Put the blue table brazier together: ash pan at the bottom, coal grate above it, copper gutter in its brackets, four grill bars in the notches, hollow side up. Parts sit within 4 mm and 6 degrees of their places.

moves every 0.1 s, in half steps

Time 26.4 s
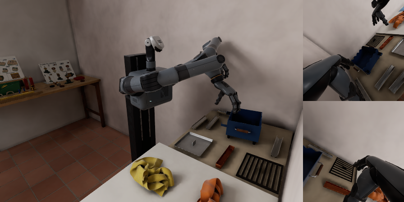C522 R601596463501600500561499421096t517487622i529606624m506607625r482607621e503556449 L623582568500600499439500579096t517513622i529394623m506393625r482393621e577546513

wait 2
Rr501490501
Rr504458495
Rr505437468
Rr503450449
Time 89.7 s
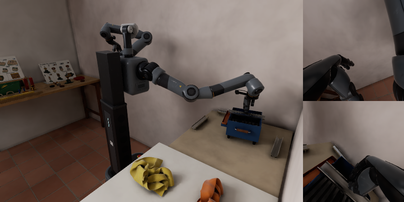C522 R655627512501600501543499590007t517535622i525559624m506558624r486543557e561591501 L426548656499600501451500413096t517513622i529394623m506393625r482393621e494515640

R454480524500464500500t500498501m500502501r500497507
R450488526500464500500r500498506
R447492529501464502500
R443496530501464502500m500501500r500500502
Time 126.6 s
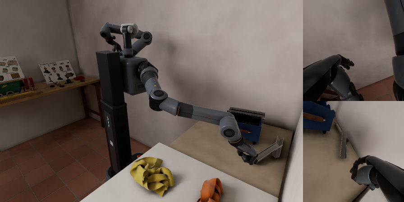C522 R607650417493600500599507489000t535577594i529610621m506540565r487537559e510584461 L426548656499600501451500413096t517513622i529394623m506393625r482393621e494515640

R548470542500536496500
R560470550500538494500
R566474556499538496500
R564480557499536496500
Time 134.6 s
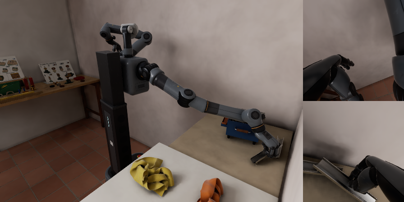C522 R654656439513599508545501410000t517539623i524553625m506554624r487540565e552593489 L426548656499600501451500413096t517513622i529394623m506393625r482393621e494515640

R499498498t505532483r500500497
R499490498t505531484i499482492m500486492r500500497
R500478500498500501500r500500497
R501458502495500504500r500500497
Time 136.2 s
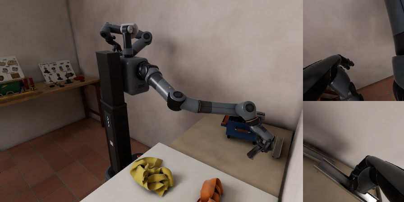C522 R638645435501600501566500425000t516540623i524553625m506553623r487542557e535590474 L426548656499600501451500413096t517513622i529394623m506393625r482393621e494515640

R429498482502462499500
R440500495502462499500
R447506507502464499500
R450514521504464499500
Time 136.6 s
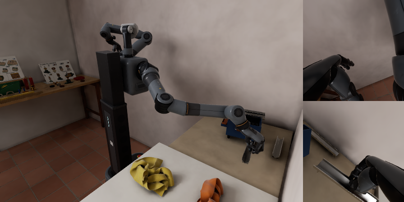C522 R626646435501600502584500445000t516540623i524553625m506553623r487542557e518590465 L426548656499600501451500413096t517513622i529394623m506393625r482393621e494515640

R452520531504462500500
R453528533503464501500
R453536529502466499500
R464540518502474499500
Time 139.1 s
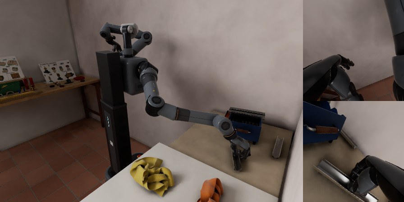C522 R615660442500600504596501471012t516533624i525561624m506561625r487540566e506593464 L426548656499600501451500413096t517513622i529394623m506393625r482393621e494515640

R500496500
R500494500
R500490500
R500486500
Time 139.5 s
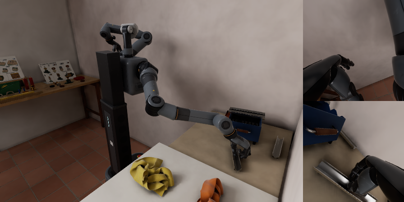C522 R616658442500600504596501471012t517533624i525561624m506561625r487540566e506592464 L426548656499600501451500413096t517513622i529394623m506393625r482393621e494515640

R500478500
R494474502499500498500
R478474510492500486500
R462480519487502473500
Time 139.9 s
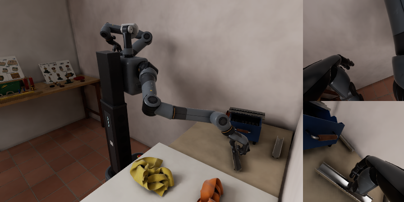C522 R613653443507600500596494471012t517533624i525561624m506561625r487540566e501592463 L426548656499600501451500413096t517513622i529394623m506393625r482393621e494515640

R453480522485502465500
R457480521485502467500
R475488514492502479500
R493498505
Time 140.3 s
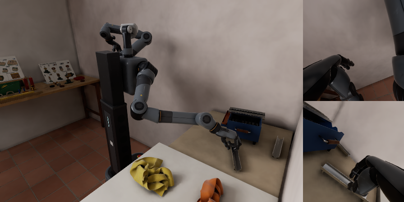C522 R607649447525596492592473471012t517533624i525561624m506561625r487540566e484601470 L425548656499600501451500413096t517513622i529394623m506393625r482393621e494515640

hold
hold
R501516497
R501530497499500503500
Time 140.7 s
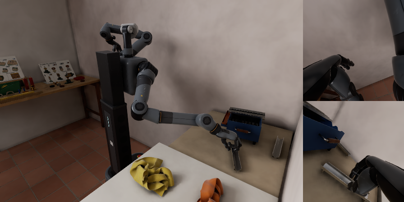C522 R607652446525597492592474471012t517533624i525561624m506561625r487540566e484602471 L426548656499600501451500413096t517513622i529394623m506393625r482393621e494515640

R504538499
R506538500
R504530499
R502520499
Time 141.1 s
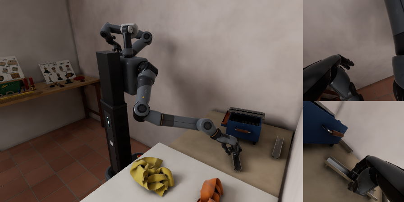C522 R608659446524597492592475471012t517533624i525561624m506561625r487540566e487605473 L426548656499600501451500413096t517513622i529394623m506393625r482393621e494515640

hold
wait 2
R500500500
Rt500503500i500499501m500497500
R498500501502498499500t500505500i500497501m500495500
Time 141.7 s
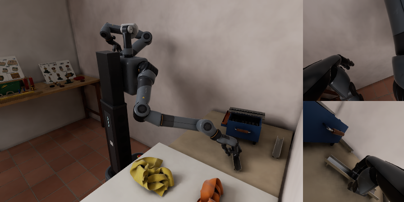C522 R608660446524597492592475471012t517533624i525561624m506561625r487540566e487606473 L426548656499600501451500413096t517513622i529394623m506393625r482393621e494515640

R497498499501498497500i500495500m500495500
Rt499505500i499493500m500499500
Rt499505500i499494500
Rt500505500i500497500
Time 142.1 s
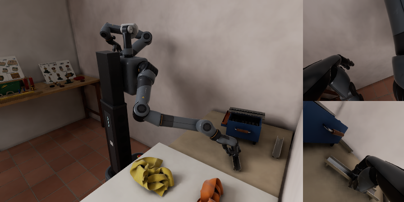C522 R608660446525596493592474472002t517539624i524556626m506557625r487540566e486605473 L426548656499600501451500413096t517513622i529394623m506393625r482393621e494515640

Rt502511496i499493497m500493497r500500499
Rt503523489i499486494m500487494r500500497
Rt505532482i498481490m500483491
Rt505531483r500500497
Rt505531483i498481491r500500497
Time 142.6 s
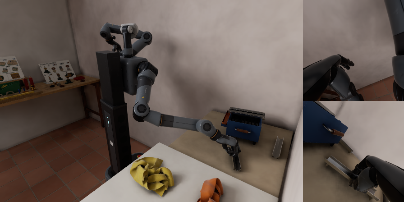C522 R608660446525596492592474472000t517541623i524555625m506555624r487540564e486605473 L426548656499600501451500413096t517513622i529394623m506393625r482393621e494515640

R498498501t505531484
R498492501m500483491r500500497
R498478501
R496464501r500501497
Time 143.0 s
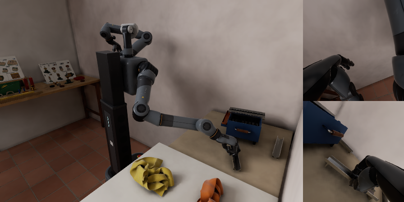C522 R607658446525597493592474472000t516541623i524555625m506555624r487540560e486604472 L426548656499600501451500413096t517513622i529394623m506393625r482393621e494515640

R494450502e488468481
R494446502e488466479
R496464501r500501499e493480488
R499486503
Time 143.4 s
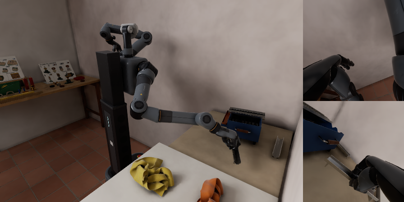C522 R606649446525596493592474472000t516541623i524555625m506555624r487541558e483599469 L426548656499600501451500413096t517513622i529394623m506393625r482393621e494515640

R500496500
hold
hold
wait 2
R498498501
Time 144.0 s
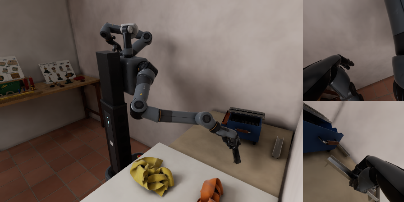C522 R606648446525597493592474472000t516541623i524555625m506555624r487542557e483599469 L426548656499600501451500413096t517513622i529394623m506393625r482393621e494515640

hold
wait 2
R513460501500488500500
R526422501499478498500e517446466
R532410488499474498500e526456473
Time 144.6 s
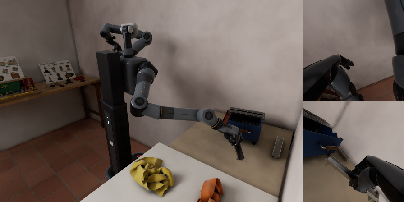C522 R609640446526596494594473479000t516541623i524555625m506555624r487542557e485593465 L426548656499600501451500413096t517513622i529394623m506393625r482393621e494515640

R530422478499474498500e530476484
R531432509499468498500e530496495
R531442552499464498500e532518505
R529450577497460499500e533512502
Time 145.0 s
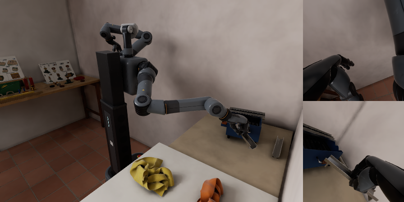C522 R616626449528596501596472502000t516541623i524555625m506555624r487542557e491591464 L426548656499600501451500413096t517513622i529394623m506393625r482393621e494515640

R529456581497460499500e536492495
R531460580499460498500t507530484r500501499e541482491
R533466575501462497500e547482493
R535472570502462499500
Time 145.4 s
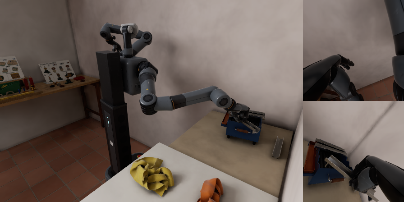C522 R623618466527596508591472530000t517541623i524555625m506555624r486543556e500589462 L426548656499600501451500413096t517513622i529394623m506393625r482393621e494515640

R537476569500462500500
R539484564500462500500
R541492557501460497500
R545500551501460497500
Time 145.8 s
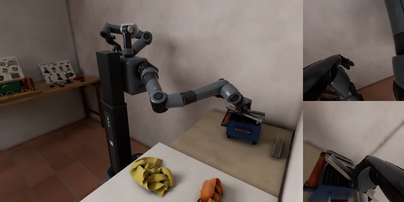C522 R631615480524596516578471555000t517541623i524555625m506555624r486543556e514588464 L426548656499600501451500413096t517513622i529394623m506393625r482393621e494515640

R546506547500462500500
R547516544500462500500
R546524542499462498500
R541532540501464497500
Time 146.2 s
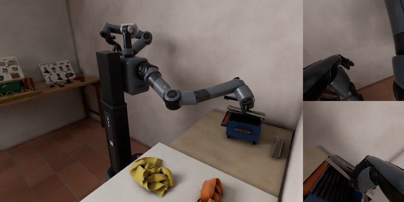C522 R641619490519596522559471575000t517541623i524555625m506555624r486543556e533587470 L426548656500600501451500413096t517513622i529394623m506393625r482393621e494515640

R534532534501470497500
R519520521499484498500
hold
hold
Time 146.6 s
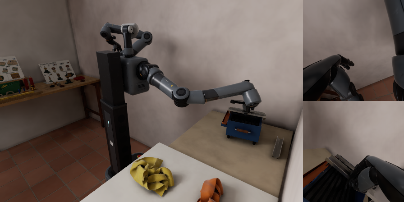C522 R646624495516596525548471583000t517541623i524555625m506554624r486543556e543586477 L426548656499600501451500413096t517513622i529394623m506393625r482393621e494515640

R497496499
hold
R500502500497498499500
R499504498494496496500
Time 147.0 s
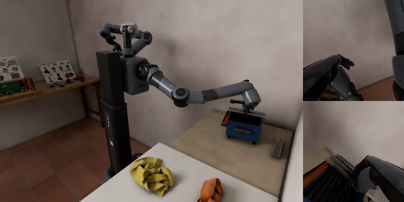C522 R646624495516596524547471583000t517541623i524555625m506554624r486543556e542587477 L426548656499600501451500413096t517513622i529394623m506393625r482393621e494515640

R497506499
R497510499
R497514499
R500516500
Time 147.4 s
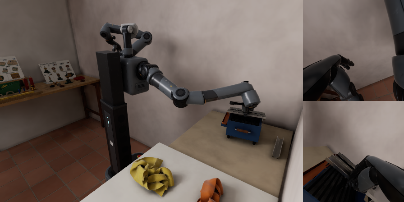C522 R645626495517596522546472584000t517541623i524555625m506555624r486543556e542587477 L426548656499600501451500413096t517513622i529394623m506393625r482393621e494515640

R500518500
R500518500
R498514501
R498510501t505530485
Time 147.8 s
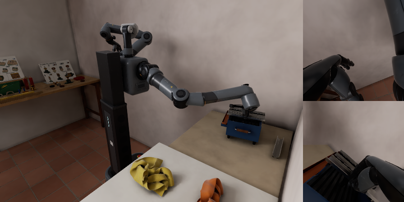C522 R645630495517596523546472584000t517541623i524555625m506555624r486543556e542589478 L426548656499600501451500413096t517513622i529394623m506393625r482393621e494515640

hold
R500500500
hold
hold
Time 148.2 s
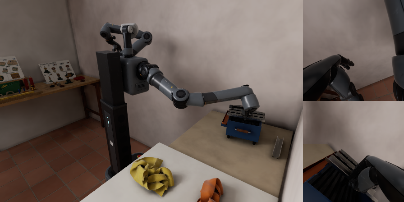C522 R645631495517596523546472584000t517541623i524555625m506555624r486543556e542589478 L426548656499600501451500413096t517513622i529394623m506393625r482393621e494515640

R498500501t504523489i499485494m500487493
R498502501t501508497i500495498m500496498
Rt500499500i500501500m500501500
R499498498t500499500i500501500
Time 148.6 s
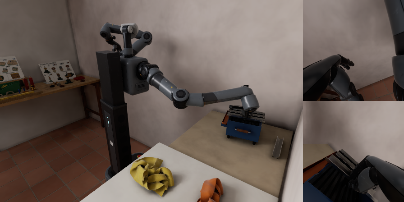C522 R645631495517596522546472584000t517540623i524556625m506555625r486543556e542590478 L426548656499600501451500413096t517513622i529394623m506393625r482393621e494515640

R499494496t500499500i500502500m500502500
R497490497t500498500i500502500m500502500e499490492
R496482495t500495500i500505500m500505500r500499502
R495474491500502500500t500495500i500505499m500505499r500499505
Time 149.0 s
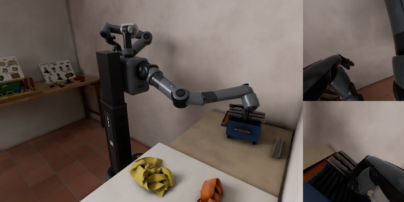C522 R645628494518596522546472584008t517536623i525560625m506560625r486542557e542588477 L426548656499600501451500413096t517513622i529394623m506393625r482393621e494515640

R497472486501514504500t500496500i500503499m500503499r500499505
R500478483502528506500i500500499m500501500r500499505
R503486480504536505500i500499500m500499500r500499505
R502492478504538505500r500499504
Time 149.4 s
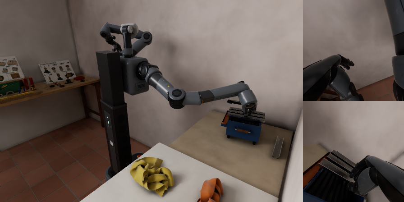C522 R645624490519596521564472572012t517533623i525561624m506562624r487541564e537587473 L426548656499600501451500413096t517513622i529394623m506393625r482393621e494515640

R501496476507536506500m500499500r500499503
R501496476506536504500
R501498476506536504500
R503498475506536504500
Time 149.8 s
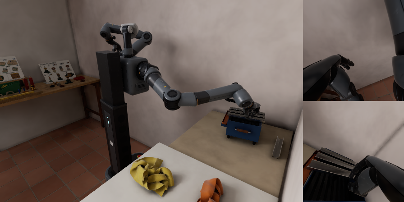C522 R645624485520596519579472554011t517533623i525561624m506561624r487540566e530587469 L426548656499600501451500413096t517513622i529394623m506393625r482393621e494515640

R505498474506538504500e476486483
R505498473508538503500
R506500470508536503500
R509502467510536503500
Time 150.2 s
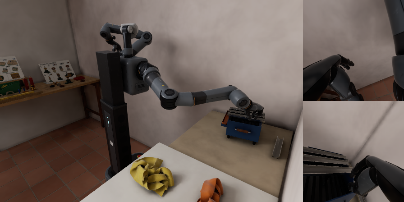C522 R647623478523596519593473525011t517533623i525561624m506561624r487540566e525585466 L426548656499600501451500413096t517513622i529394623m506393625r482393621e494515640

R512502463510536503500
R513506461510536503500
R517510455509536501500
R522516451511536500500
